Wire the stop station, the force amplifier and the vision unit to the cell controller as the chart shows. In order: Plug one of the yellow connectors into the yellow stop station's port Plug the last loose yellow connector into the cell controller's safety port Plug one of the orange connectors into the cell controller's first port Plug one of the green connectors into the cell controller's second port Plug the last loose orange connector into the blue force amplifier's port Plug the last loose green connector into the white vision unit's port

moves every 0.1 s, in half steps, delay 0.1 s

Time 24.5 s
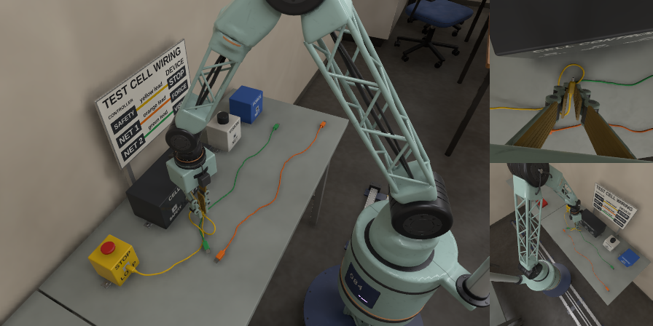C545 R454729430500600506570495572013e518546411

R445492500494464501500
R460494511495472503500
R475496511497480503500
hold
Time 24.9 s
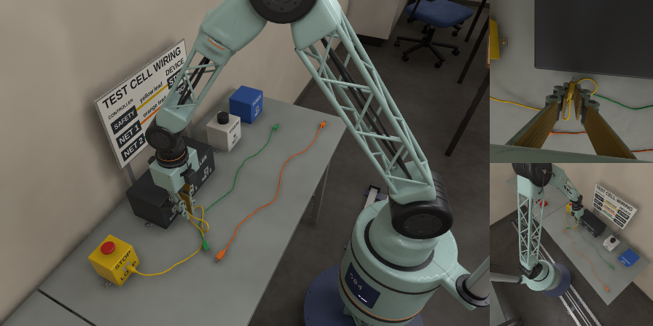C545 R443728430500600503551497586013e513549411

R497500503502496502500
hold
R500500500
hold
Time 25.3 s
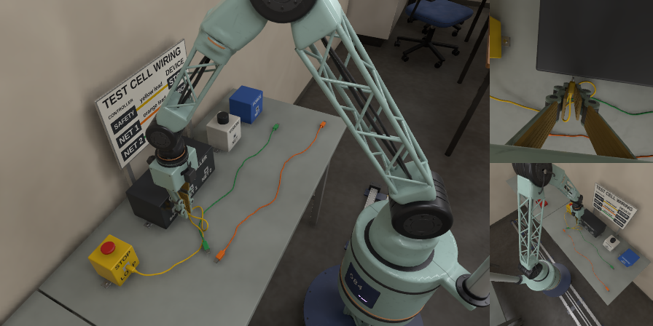C545 R442728430499600504548497588013e513549411

hold
hold
R495500503
R491500504
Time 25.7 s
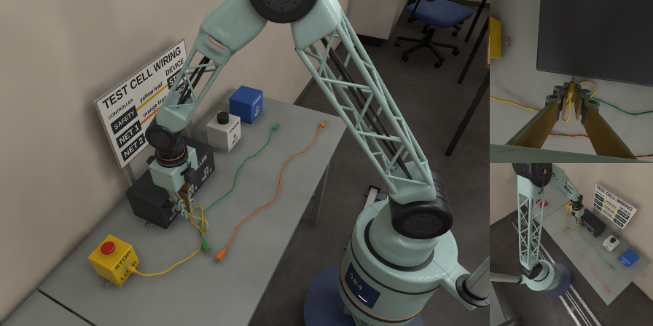C545 R442728430499600504548497588013e513549411

R490500506
R490500506
R490500508
R488500508
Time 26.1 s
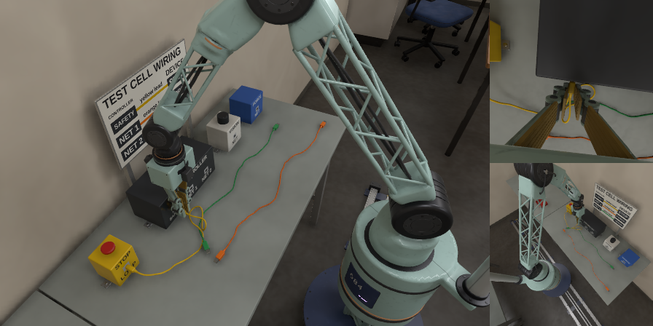C545 R440728432499600504548497588013e512550412

R488500508
R488498506
R488500506
R488500508
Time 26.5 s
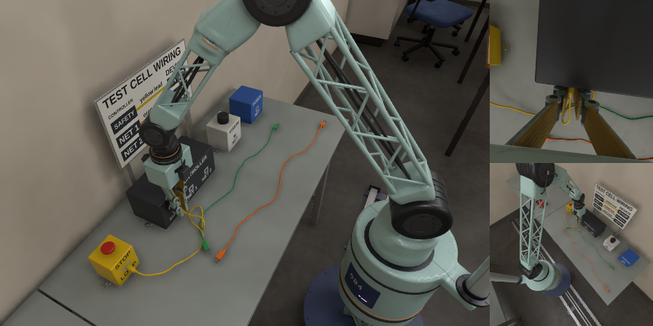C545 R438728433500600503548497588013e511551413

R486500509
R484500509
hold
R490500506
